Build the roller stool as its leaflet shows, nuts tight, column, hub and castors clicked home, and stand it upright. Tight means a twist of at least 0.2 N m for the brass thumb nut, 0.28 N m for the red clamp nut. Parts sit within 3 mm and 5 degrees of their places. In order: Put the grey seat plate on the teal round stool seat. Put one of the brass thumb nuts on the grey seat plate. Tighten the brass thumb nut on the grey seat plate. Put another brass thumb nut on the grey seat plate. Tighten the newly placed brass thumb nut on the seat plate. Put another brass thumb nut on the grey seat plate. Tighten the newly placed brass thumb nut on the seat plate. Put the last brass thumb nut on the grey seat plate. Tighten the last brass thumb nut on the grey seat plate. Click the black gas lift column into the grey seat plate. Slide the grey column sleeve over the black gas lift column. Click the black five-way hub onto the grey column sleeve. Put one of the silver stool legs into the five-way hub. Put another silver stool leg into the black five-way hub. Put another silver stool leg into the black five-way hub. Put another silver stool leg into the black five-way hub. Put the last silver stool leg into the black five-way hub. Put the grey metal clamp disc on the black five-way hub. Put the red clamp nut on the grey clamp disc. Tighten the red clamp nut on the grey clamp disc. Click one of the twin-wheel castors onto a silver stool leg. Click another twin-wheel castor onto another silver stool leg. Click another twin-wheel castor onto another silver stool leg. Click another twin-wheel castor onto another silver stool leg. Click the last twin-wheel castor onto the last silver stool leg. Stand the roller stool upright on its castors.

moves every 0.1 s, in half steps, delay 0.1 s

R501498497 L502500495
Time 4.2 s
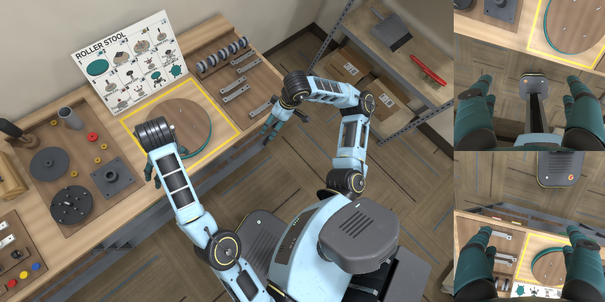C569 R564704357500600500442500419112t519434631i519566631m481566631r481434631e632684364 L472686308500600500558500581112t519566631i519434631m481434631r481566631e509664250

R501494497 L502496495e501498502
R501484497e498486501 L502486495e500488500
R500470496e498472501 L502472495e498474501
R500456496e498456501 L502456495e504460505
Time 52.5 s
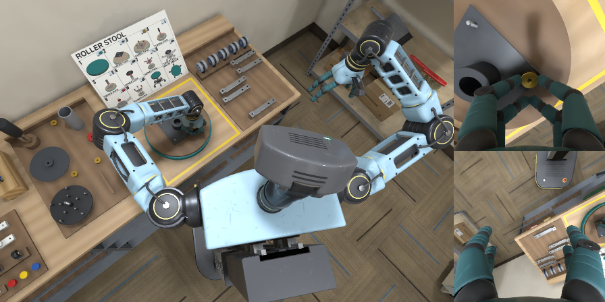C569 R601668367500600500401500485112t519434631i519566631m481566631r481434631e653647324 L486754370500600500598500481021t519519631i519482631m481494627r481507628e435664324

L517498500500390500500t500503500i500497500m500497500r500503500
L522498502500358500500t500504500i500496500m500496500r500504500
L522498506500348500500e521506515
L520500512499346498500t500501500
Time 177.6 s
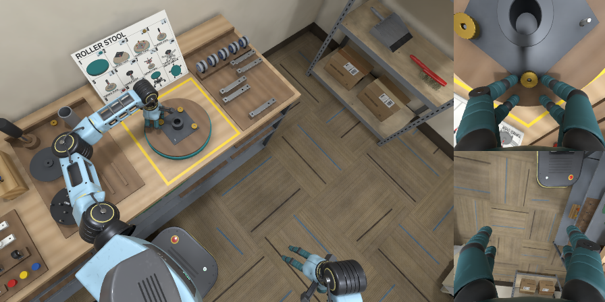C569 R577704234500600500425500567112t519434631i519566631m481566631r481434631e577683166 L446754379500600500485500401034t519525631i519475631m481475631r481524631e392706326

L447416497500468500500
L419396496500448500500
L396382494500436500500
L386378494500428500500
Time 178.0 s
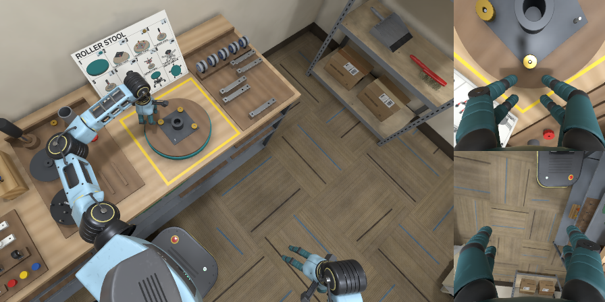C569 R577704234500600500425500567112t519434631i519566631m481566631r481434631e577683166 L439742379500600500500500400036t519526631i519474631m481474631r481526631e388702324

L381378493500426500500
L384386494500428500500
L398410493498438501500
L415432493498450501500
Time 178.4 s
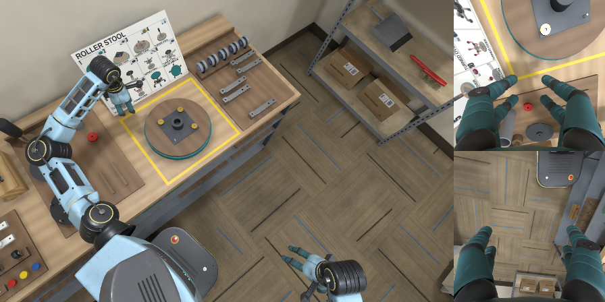C569 R577704234500600500425500567112t519434631i519566631m481566631r481434631e577683166 L420722379501600501540500409036t519526631i519474631m481474631r481526631e380694318

L427448494498458501500e489482487
Re498496501 L428454496499460503500e482454475
L405452494499450503500e474420456
L379450494501438502500e473396442
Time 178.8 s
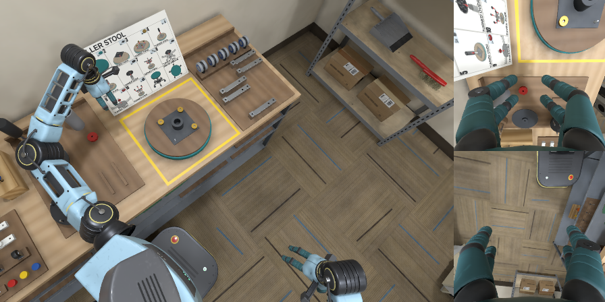C569 R577704234500600500425500567112t519434631i519566631m481566631r481434631e577682165 L406713378501600500564499423036t519526631i519474631m481474631r481526631e377690315

L358450494503430501500e481390436
L345464495503426501500e493406445
L336478494503424501500e499438464
L332490493501424502500
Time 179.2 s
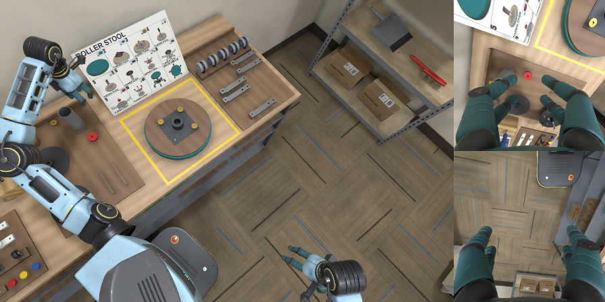C569 R577704234500600500425500567112t519434631i519566631m481566631r481434631e577682166 L381705377501600500590499457036t519526631i519474631m481474631r481526631e373671304

L336504494501424502500
L347520494501426502500
L369542494499426503500
L388562495499426503500
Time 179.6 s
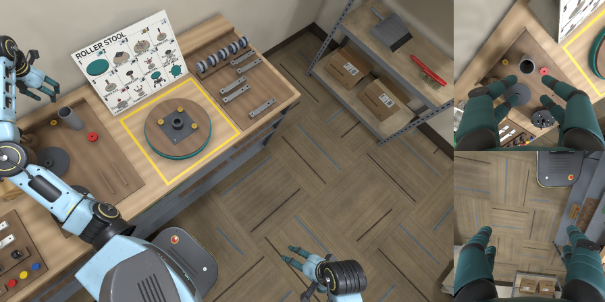C569 R577704234500600500425500567112t519434631i519566631m481566631r481434631e577682166 L354706376502600501600498500036t519526631i519474631m481474631r481526631e374672306

L414586495500424504500
L436608495500424504500
L460632496499424503500
L480652499499426503500
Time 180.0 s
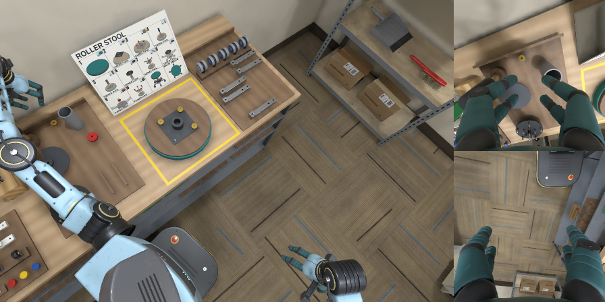C569 R577704234500600500425500567112t519434631i519566631m481566631r481434631e577682166 L340721376501600501590499543036t519526631i519474631m481474631r481526631e373679307

L494664500498428501500
L502660499498434501500
L503626497500452500500
L503586497501472502500
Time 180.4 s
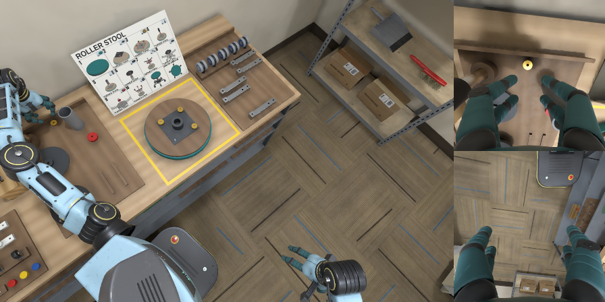C569 R577704234500600500425500567112t519434631i519566631m481566631r481434631e577682166 L338744376501600500569500572036t519526631i519474631m481474631r481526631e371685307

L500544496
hold
hold
hold
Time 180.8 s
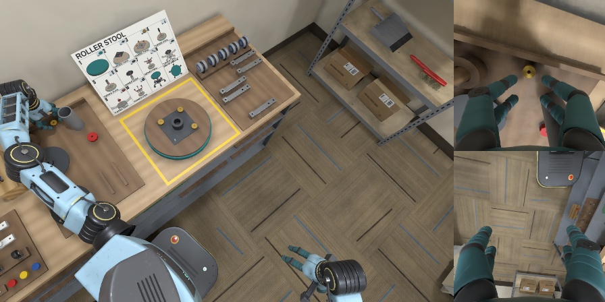C569 R577704234500600500425500567112t519434631i519566631m481566631r481434631e577682166 L338755376500600500560500580036t519526631i519474631m481474631r481526631e371687308

hold
hold
L501498497
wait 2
L499520498
L499540498
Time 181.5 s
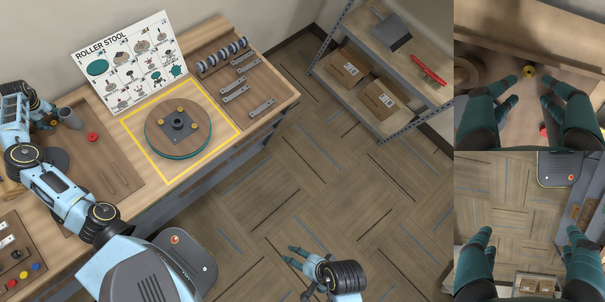C569 R577704234500600500425500567112t519434631i519566631m481566631r481434631e577682166 L338756376500600500560500580036t519526631i519474631m481474631r481526631e371687308

L499548498
L499540498
L499524496
L499510496
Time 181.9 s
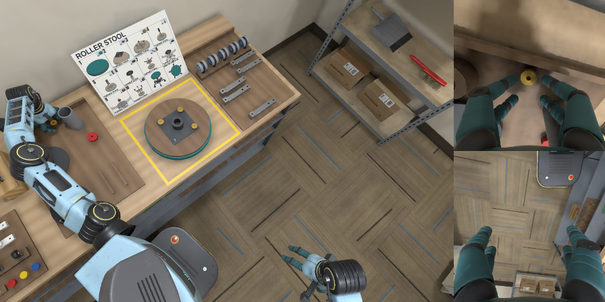C569 R577704234500600500425500567112t519434631i519566631m481566631r481434631e577682166 L338764376500600500560500580036t519526631i519474631m481474631r481526631e372690309

hold
Lt500494500i500506500m500506500r500495500
Lt500488500i500512500m500512500r500489500
Lt500491500i500509500m500509500r500491500
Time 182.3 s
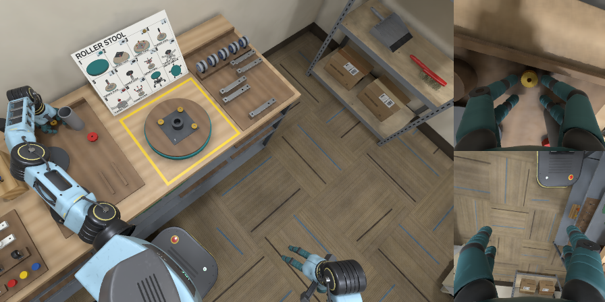C569 R577704234500600500425500567112t519434631i519566631m481566631r481434631e577682166 L338764376500600500560500580031t519523631i519476631m481476631r481524631e372690309

Lt500496499i500507498m500506499r500494499
L501498497t500494497i500511496m500508497r500492497
Lt500491496i500516493m500511495r500488495
Li500515494r500490496
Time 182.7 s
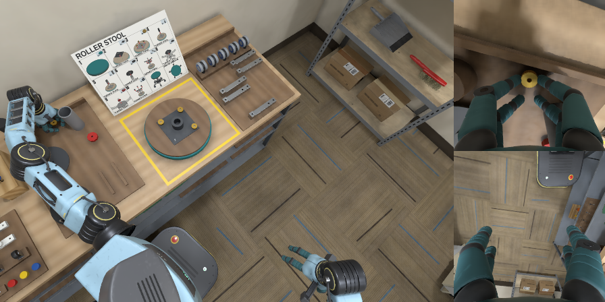C569 R577704234500600500425500567112t519434631i519566631m481566631r481434631e577682166 L338764376500600500560500580021t519518631i519481631m481486629r481514629e372690309

Lt500490496i500516494m500508497r500492497
Lt500490497m500504499r500496499
hold
hold
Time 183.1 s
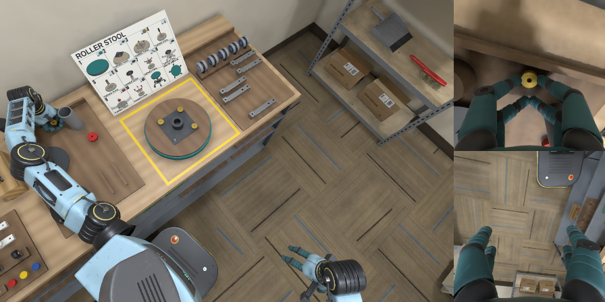C569 R577704234500600500425500567112t519434631i519566631m481566631r481434631e577682166 L338764376500600500560500580020t519518631i519482631m481493627r481507627e372690309

L499472498
L499442498
L499400498
L500366496500498500500
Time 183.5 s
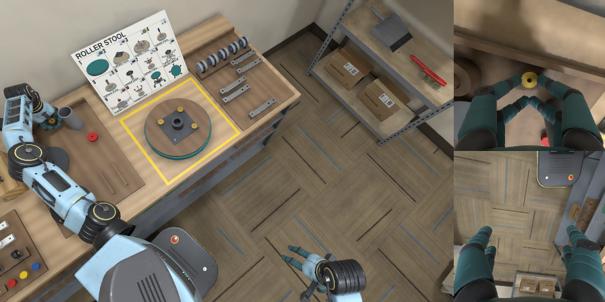C569 R577704234500600500425500567112t519434631i519566631m481566631r481434631e577682166 L338759376500600500560500580020t519518631i519482631m481493627r481507627e371689309

L500340496
L500330496499496498500
L502330495499496498500
L509338494499496498500
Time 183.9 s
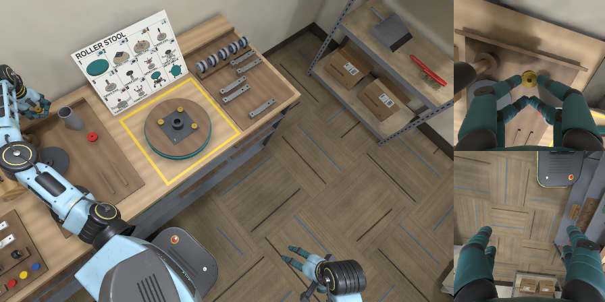C569 R577704234500600500425500567112t519434631i519566631m481566631r481434631e577682166 L338733376499600500559500581020t519518631i519482631m481493627r481507627e371682307

L527354492
L548374490499496498500
L571396485
L591416481
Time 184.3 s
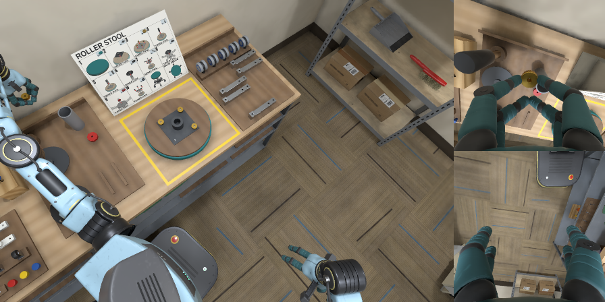C569 R577704234500600500425500567112t519434631i519566631m481566631r481434631e577682166 L344707375500600500557500582020t519518631i519482631m481493627r481507627e376672308

L616442478502498499500
L638464473499496498500
L654482471499496498500e484470448
L664494469499496496500
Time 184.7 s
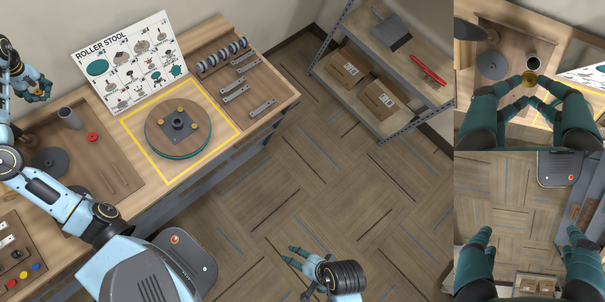C569 R577704234500600500425500567112t519434631i519566631m481566631r481434631e577682166 L362699373499600501556500583020t519518631i519482631m481493627r481507627e373667301

L671500469499496496500
L671504469
L666514469499496496500
L662526470
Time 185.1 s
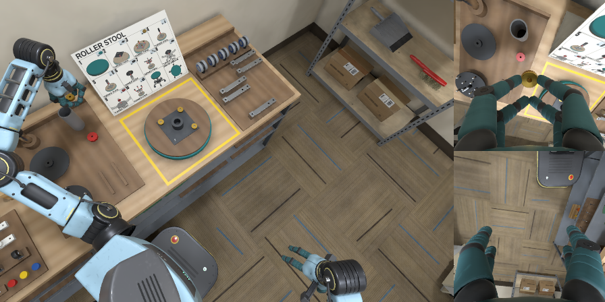C569 R577704234500600500425500567112t519434631i519566631m481566631r481434631e577682166 L390699369498600501554500584020t519518631i519482631m481493627r481507627e373662296

L657544472499496496500
L651560473
L643576476500496496500
L637590476e524522551
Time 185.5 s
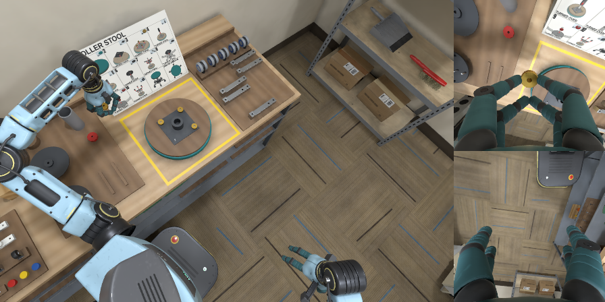C569 R577704234500600500425500567112t519434631i519566631m481566631r481434631e577682166 L416707365498600500553501585020t519518631i519482631m481493627r481507627e376661300

L633602478500496496500
L629610477
L625614479500496496500
L620612478
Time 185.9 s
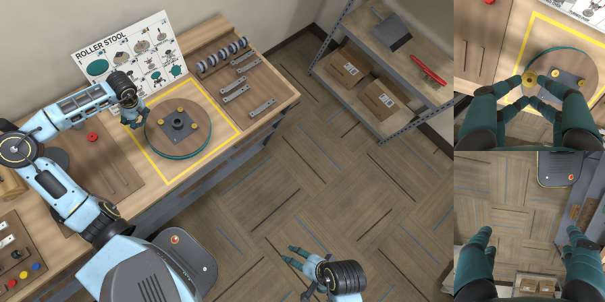C569 R577704234500600500425500567112t519434631i519566631m481566631r481434631e577683166 L441726362498600500551501586020t519518631i519482631m481493627r481507627e385663311

L608600479
L590582482500498496500
L566560487
L544540491500498496500
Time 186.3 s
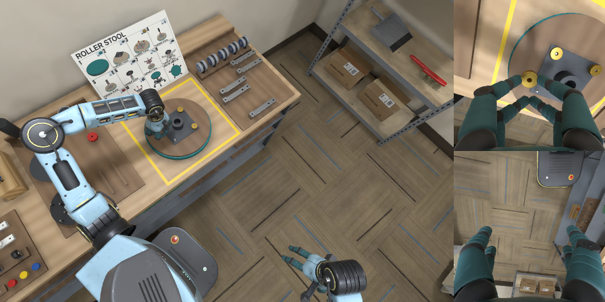C569 R577704234500600500425500567112t519434631i519566631m481566631r481434631e577683166 L456740360498600500550501587020t519518631i519482631m481493627r481507627e394663318

L524522495
L511510496
hold
hold
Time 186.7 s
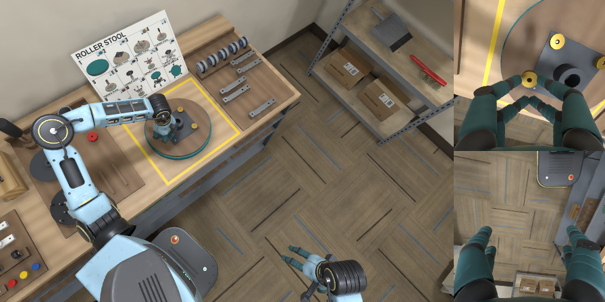C569 R577704234500600500425500567112t519434631i519566631m481566631r481434631e577683165 L461744359500600500549500587020t519518631i519482631m481493627r481507627e399663321

L497500499499500498500
hold
hold
L499498498
R499496498 L499496498
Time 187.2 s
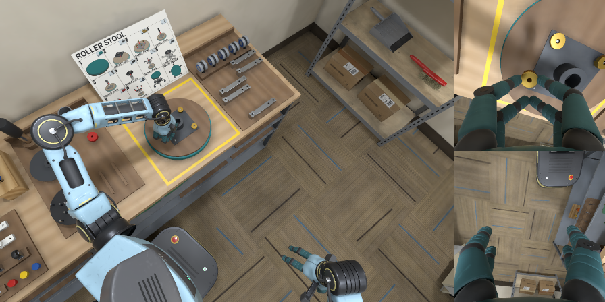C569 R577704234500600500425500567112t519434631i519566631m481566631r481434631e577683165 L461744359500600500549500587020t519518631i519482631m481493627r481507627e399663321

R499486498e501488502 L499486498e504484500
R499472498e501474502 L499472498e503470501
R497456499e501458502 L499454498e503456501
R497442497e501448504 L499440498e502448499
